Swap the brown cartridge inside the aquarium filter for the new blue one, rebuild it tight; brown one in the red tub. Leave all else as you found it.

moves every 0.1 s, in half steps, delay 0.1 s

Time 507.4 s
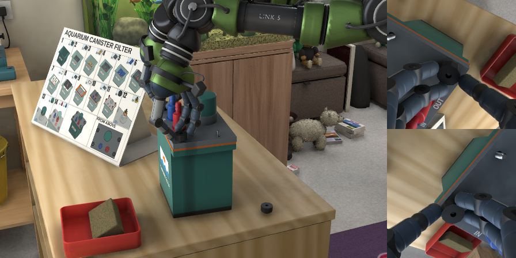C524 R482616551508599488584487448021t500479644i512514645m488521647e582548572 L490615508506599512421512440018t500518644i512477648m488488644e591553493

Rt500492501m500504500 Lt500508501i500497499m500483503
Rt500496501 Lm500484502
Rt500499501 Li500501499m500495501
R470430492 L483456506m500501500
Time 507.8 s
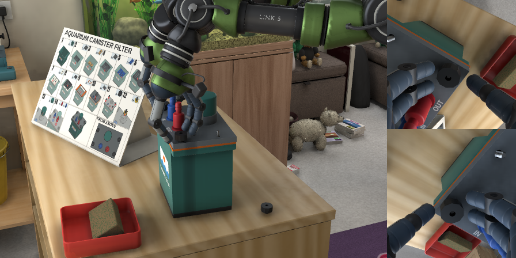C524 R482616551508599488584487448035t500473645i512525646m488525647e582548572 L490615508507599512421512440036t500526645i512474647m488471646e592553493

R474418492495500518500 L485438505503500510500t500501500
R477408498497498517500 L495426504502498508500
R481410511496496515500 L521428503501494506500
R484422532498492514500 L551444500499486503500
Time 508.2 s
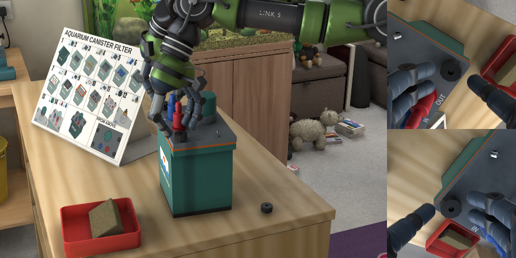C524 R482613552507599489585488448035t500473646i512525646m488525647e583549572 L491611508507599512422513439035t500526645i512474646m488474646e592553493

R494446556500486513500 L583462498496478502500
R502470574502482514500 L604474499496472502500
R513502582502478514500 L618490501495466503500
R522530583504476513500 L625514506494464501500
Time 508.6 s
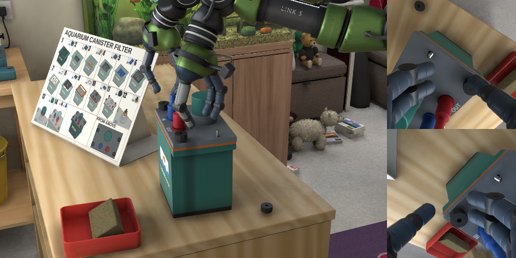C524 R484611562506599491589490456035t500473646i512525646m488525647e587554578 L506606507505599511431511429035t500526645i512474646m488474646e604562492

R531556574505476511500 L623546512493460499500
R538574561507478510500 L618580514493460499500
R544590545506480508500 L602602518493458499500
R549598537505480506500 L586618518493460499500
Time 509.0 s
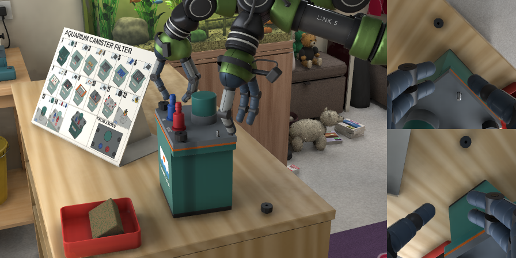C524 R490623573504600494594494468035t500473646i512525646m488525647e596561583 L524615509502600508448508415035t500526645i512474646m488474646e619569491

R551598529504482505500 L569628520494460501500
R550594525504482505500 L556630520496462500500
R544586523504484505500 L544622519496464500500
R537578522504486505500 L535610517497468499500
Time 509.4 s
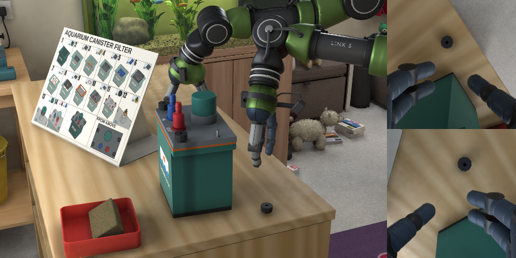C524 R498639578503600497597496477035t500473646i512525646m488525647e603565585 L534636512501600505468505406035t500526645i512474646m488474646e623570492

R528566517503488505500 L525594515498474501500
R517552512 L518580509498482501500
R507538505500494504500 L512564506498488501500
R501522502 L508550503
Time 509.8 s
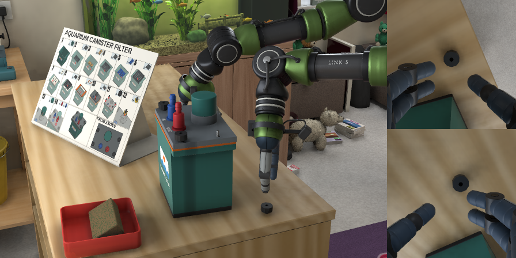C524 R501649580502600499598497482035t500473646i512525646m488525647e605566586 L536648514500600504479504402035t500526645i512474646m488474646e622569493

R496506500500498504500
L504516500
R493486499
hold
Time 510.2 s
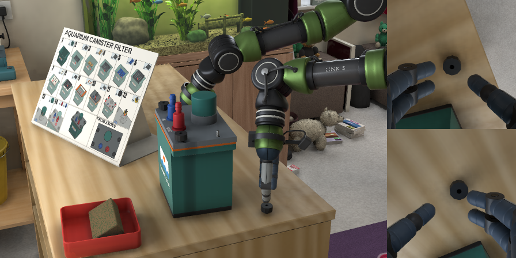C524 R502654580503600499599497484035t500473646i512525646m488525647e604565586 L537653515501600504481504402035t500526645i512474646m488474646e620568495

hold
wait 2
R488482499
R490484498 L504500498
hold
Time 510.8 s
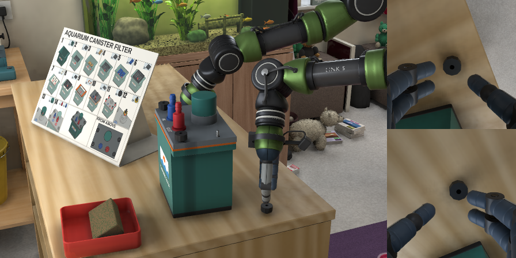C524 R503654580503600499599497483035t500473646i512525646m488525647e604565586 L537654515500600504481504402035t500526645i512474646m488474646e619568495

hold
R490482498
hold
hold
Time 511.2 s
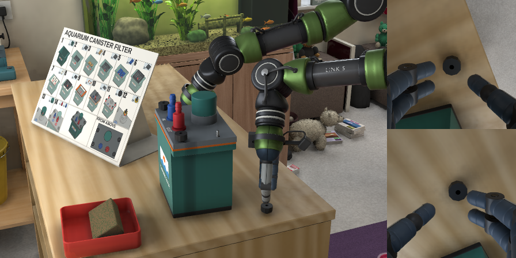C524 R503654580503600499599497483035t500473646i512525646m488525647e604565586 L537654515500600504481504402035t500526645i512474646m488474646e619568495

hold
R496492506 L506516499
R503504510 L506532499
R501512511499500507500 L506542499
R493512508500500509500 L504540500501500502500
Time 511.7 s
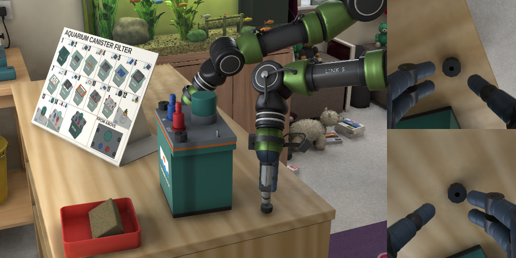C524 R504656581503600499599497484035t500473646i512525646m488525647e605566586 L537656515500600504481504402035t500526645i512474646m488474646e618568495

R485506505 L501532502
R483500502 L500524500
L502514499501500502500
R481478498
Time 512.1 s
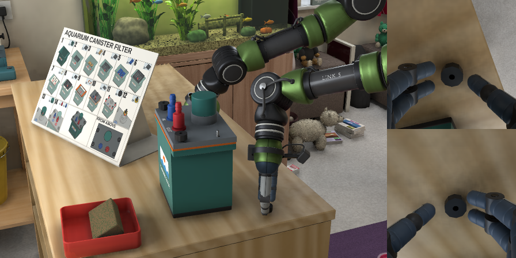C524 R505662582503600499599497484035t500473646i512525646m488525647e602564586 L536662515500600504481504402035t500526645i512474646m488474646e615566497

hold
hold
hold
hold
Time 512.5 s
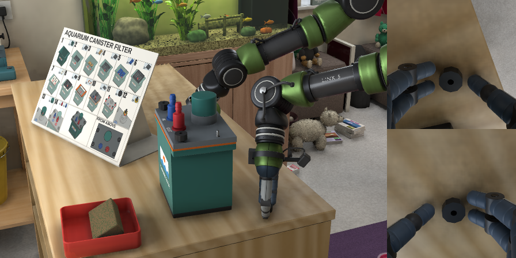C524 R505663582504600499599496484037t500472646i512525646m488525647e602564586 L537663515500600504481504402035t500526645i512474646m488474646e615566496

Rt500503500
Rt500504500
Rt500505500 L504502500
Rt500507500
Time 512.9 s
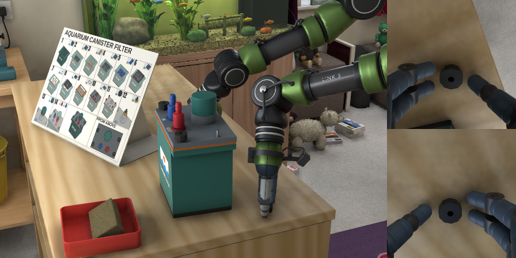C524 R506663582504600499599496484040t500468645i512525646m488525647e603565586 L536662515499600504481504402035t500526645i512474646m488474646e615566497

Rt500510500 L504502500
R474472501500500509500t500512501i500504501m500504500 L493494503501500502500
R468474502i500506501m500505500 L491492504
Rt500520501i500505500m500507500
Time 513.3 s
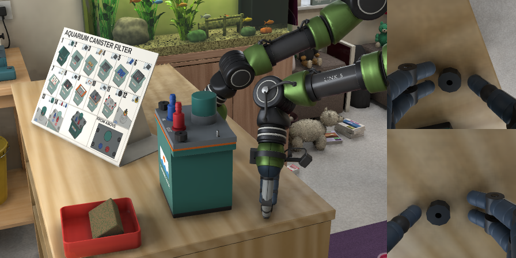C524 R510664581502600501599498485052t500456645i512526647m488525646e606566586 L537662514499600505481505402035t500526645i512474646m488474646e614565497

R460474504t500524501i500506501m500508501
R460474504496502502500t500528500i500507501m500509501 L502498504
R479488503500500504500t500530499i500507501m500509501 L504498503
Rt500533499i500508501m500510502
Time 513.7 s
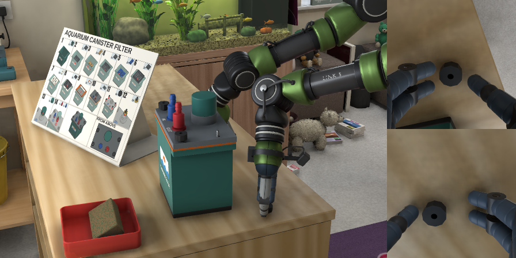C524 R510664581501600501599499486055t500454645i512527646m488527645e608567586 L536662515498600505481505402035t500526645i512474646m488474646e614566497

Rt500535499i500509502m500510502 L501500502
Rt500537498i500511503m500512503
R467486505t500539497i500512503m500514504 L499500503499500498500
R462484505t500540496i500514503m500516504 L499498503
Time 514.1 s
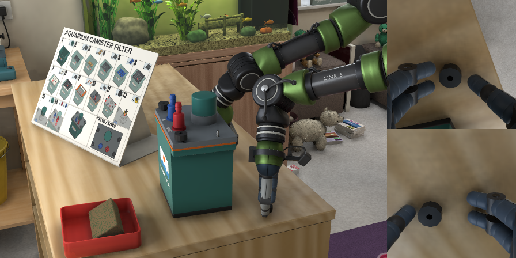C524 R512664581498600502599502487057t500450646i512524644m488524644e610568586 L536662514498600505481505402035t500526645i512474646m488474646e614566497

R461482506496504497500t500541496i500516504m500517505
R461482506t500541495i500516504m500518505
Rt500541494i500517504m500519505 L502500504
R462482505t500541494i500517504 L504500503
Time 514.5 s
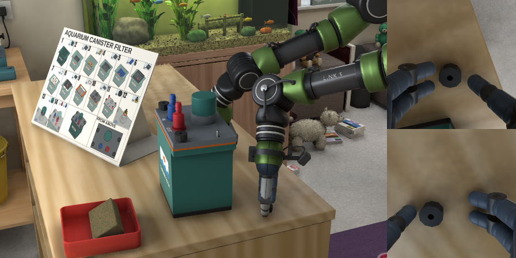C524 R511664581499600502599501487057t500453646i512527645m488527645e609567586 L536662514499600505481505402035t500526645i512474646m488474646e614566497

Rt500541493i500518503m500519504 L505502502497500499500
R464482504t500541493i500518503m500520504 L505502502
R464482504497504504500t500541492i500518503m500520504
R462480505t500539493i500519503m500521504
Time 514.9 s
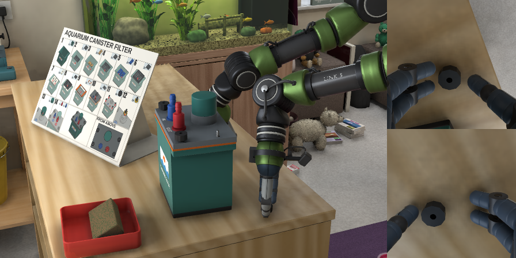C524 R511664582501600501599499486051t500459644i512528645m488527645e608567586 L537662514499600504481504402035t500526645i512474646m488474646e614566497

R460480504m500523504
R449474505t500517498i500524505m500528506 L499496503
R436468504t500504502i500530507m500532507 L497494504
R446468504t500497503i500527506m500528506 L497490504
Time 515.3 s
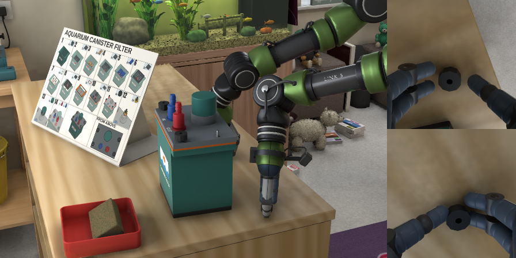C524 R511664582505600500599495485021t500492639i512529645m488530645e606566587 L537662515499600504481504402035t500526645i512474646m488474646e615567497

Rt500484506i500519503
Rt500479505i500508501m500508501
R497480499t500482503i500501500m500499500
Rt500489501i500498500m500490499
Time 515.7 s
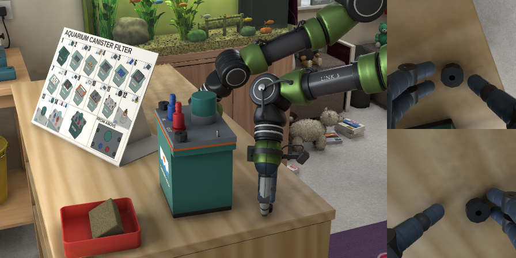C524 R507663582503600500599497485055t500476645i512545649m488552649e605566586 L537662515501600503481504402035t500526645i512474646m488474646e616567496

Rt500499501i500506499m500495499
R480478501t500497501i500501498m500503498
R480472501i500493498m500497498
R487466500i500493498m500493498
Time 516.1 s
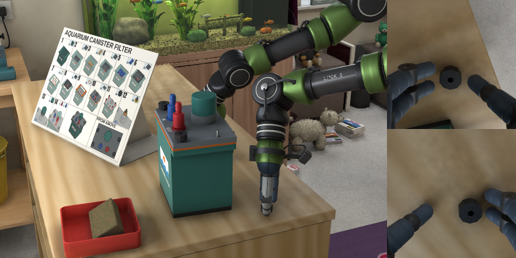C524 R508663582502600500599498485058t500472645i512546648m488548648e606566586 L537661515500600504481504402035t500526645i512474646m488474646e616567496

R491458500501502506500i500489499m500491499
R492452497500502504500i500495500m500488500
R503454496499506503500i500495500m500489500
R508456494499512503500i500495500m500495500
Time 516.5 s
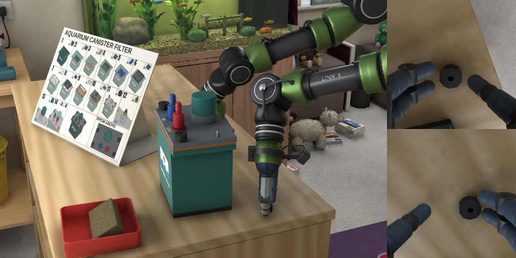C524 R509660582502600501599498484051t500468646i512535647m488537647e610568587 L537662514501600504481504402035t500526645i512474646m488474646e616567496

R514464491499516503500m500495500
R517474490500516500500t500517495i500487497m500488497
R516484492500514500500t500500499i500499500m500498500
R515494495500510500500t500497500i500501500
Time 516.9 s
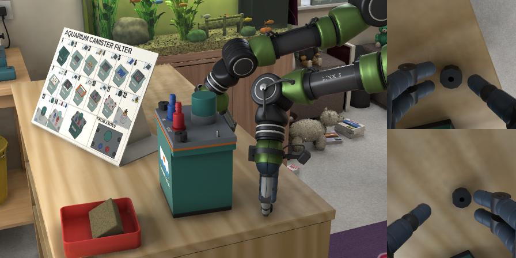C524 R510655581502600500597498478042t500471645i512530646m488530646e613569586 L537661515500600504481504402035t500526645i512474646m488474646e616567496

Rt500491502
hold
hold
hold
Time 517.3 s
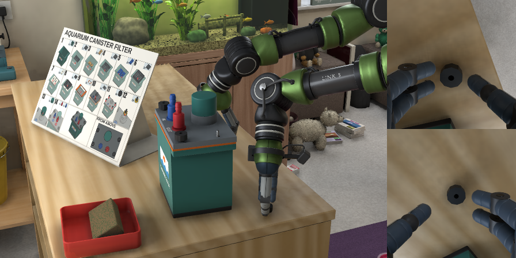C524 R512654580502600500596498473045t500468645i512530646m488531647e615570586 L536661515500600504481504402035t500526645i512474646m488474646e616567496

hold
hold
hold
R504498500
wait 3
Rt500502500i500499500m500498500
R506504499t500505499i500497500m500496499
R507508501t500501500i500500501m500499500 L502498499500502500500
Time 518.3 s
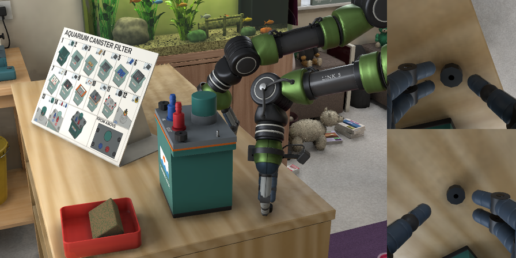C524 R512654581502600500596498473044t500469645i512530646m488530647e615570586 L536661515500600504481504402035t500526645i512474646m488474646e616567496

R509512500t500506499i500496500m500495499 L504498498
R512514501t500499500i500499500m500500501 L504498498502502499500
R512514501 L504498498
R509514500t500498501
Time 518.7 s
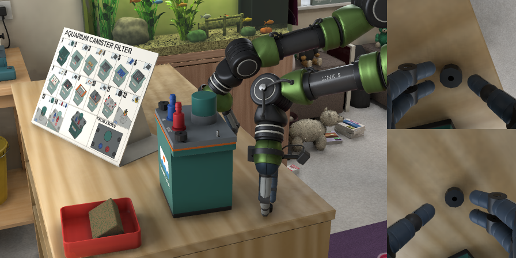C524 R513656581502600500596498473039t500472645i512528646m488528647e615570586 L536662515501600504480504402035t500526645i512474646m488474646e616567496

R507514501 L504500498
R504516500
R504516500
R503516501 L504498498
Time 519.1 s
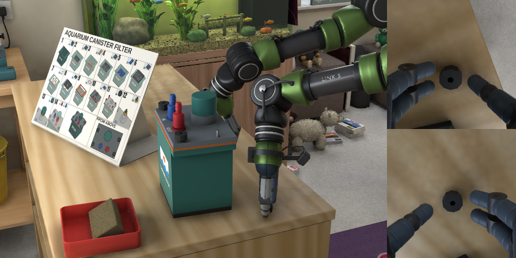C524 R513659581502600500596498473040t500471646i512528646m488528647e614570586 L537662514501600505480505402035t500526645i512474646m488474646e615567496

R504516500
R504514500 L504498498
R504514500 L502498499
R502512499 L503500501
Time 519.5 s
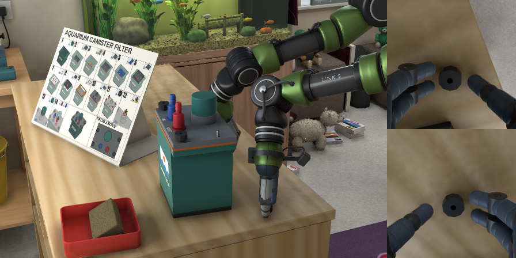C524 R513661581502600500596498473040t500471646i512528646m488528647e613569586 L537662514501600504480505402035t500526645i512474646m488474646e616567496

R502512499
hold
L500496500
hold
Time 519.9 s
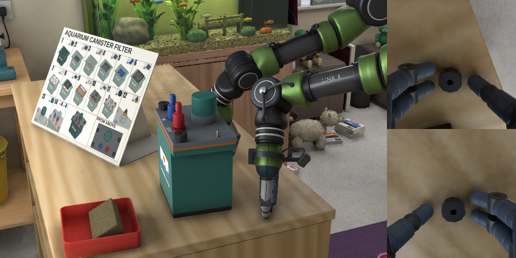C524 R513663581502600500596498474041t500470645i512528646m488528647e612568586 L537663514501600504480505402035t500526645i512474646m488474646e615566496

R501494502 L504496498
R496494502 L504498500
Rt500506500
Rt500509500m500500499
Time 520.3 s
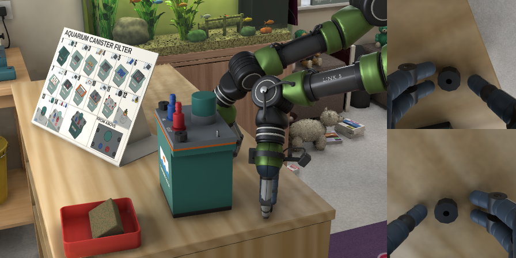C524 R515663580502600501597498474047t500463645i512528646m488527647e613569586 L537663514500600505480505402035t500526645i512474646m488474646e615566496

Rt500511500
Rt500513501m500502500
R478490506t500514499i500492499m500494499 L501498502
R500502504500500500500t500533492i500480494m500481494 L499496503
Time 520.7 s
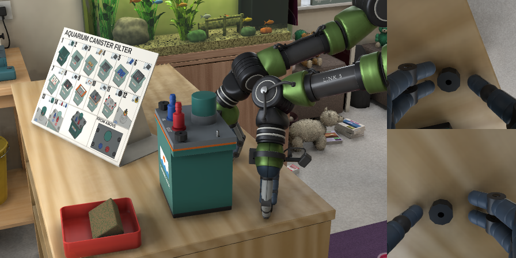C524 R517664580501600501597499475051t500456644i512524645m488524645e615569586 L537662514500600505480505402035t500526645i512474646m488474646e614566497

Rt500551481i500471488m500471488
Rt500558480i500474488m500474489 L498498505
Ri500484493m500484493
Rt500536488i500491497m500483494
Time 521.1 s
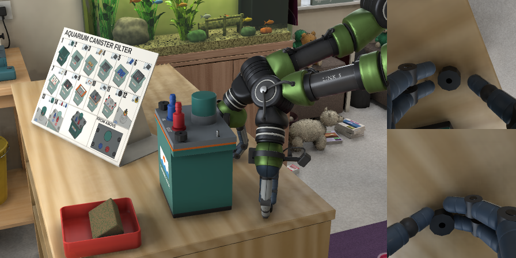C524 R521666581501600502597500476008t500478635i512496634m488509637e619571586 L537662515500600505480505402035t500526645i512474646m488474646e614566497

R497504504501500502500t500532491i500496501
Rt500529491
hold
R501506502t500527490i500501501m500478494
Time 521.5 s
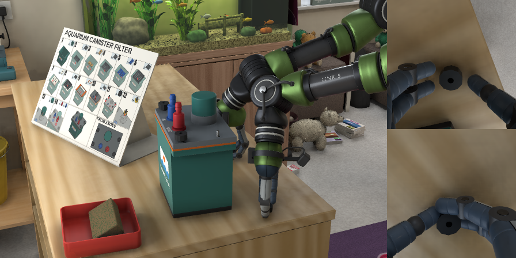C524 R520665581500600502597501476005t500480638i512493635m488512640e619571587 L537662514501600505480505402035t500526645i512474646m488474646e615566497

R495492503t500523493i500505503m500483496
R489478501t500518496i500509504m500487498
R489478501t500512499i500512506m500491500
R491482500t500504500i500512505m500492499
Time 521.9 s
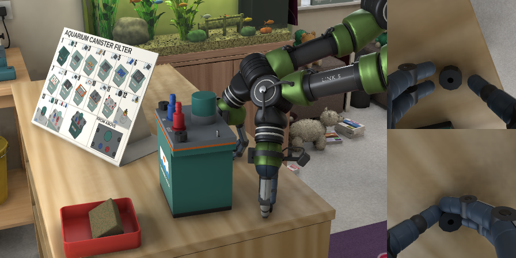C524 R519663582499600502597501476007t500484640i512500639m488517645e621572587 L537663515501600505480505402035t500526645i512474646m488474646e615567496

Rt500494503i500514506m500493498
Rt500489504i500514505m500498499
Rt500487504i500514505m500503501
hold
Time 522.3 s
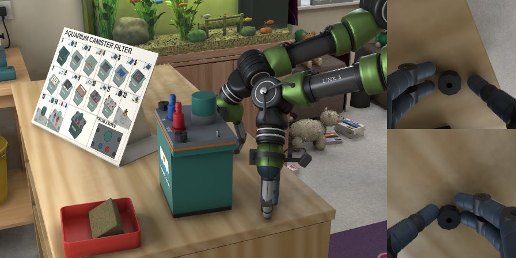C524 R519662582500600503597501476021t500476644i512513645m488515645e620571586 L538663514502600504480504402035t500526645i512474646m488474646e616567496

Rt500498501i500511501m500511501
Rt500501500i500509500m500510501
R504498500t500501500 L508498498500500500500
Ri500504500
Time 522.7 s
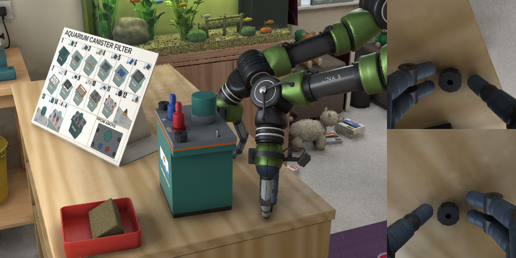C524 R518662582500600503597501476038t500471645i512526647m488526647e620571586 L537663514501600504480505402035t500526645i512474646m488474646e615567496

Rm500502500
hold
hold
Rt500502500i500499500m500498500
R501500497499500498500t500505499i500496499m500495499 L498496501
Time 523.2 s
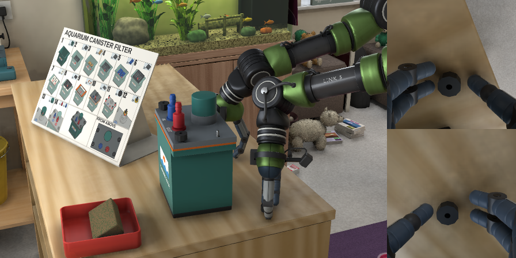C524 R519662582500600503597501476040t500471646i512528647m488528647e620571586 L538663514502600504480504402035t500526645i512474646m488474646e616567496

R498500496496500497500t500501500i500499500m500499500
R497500495i500499500m500499500 L497496499
R496500495496500495500t500499500m500501500 L496494500
R496502495496500495500 L494492501499500503500
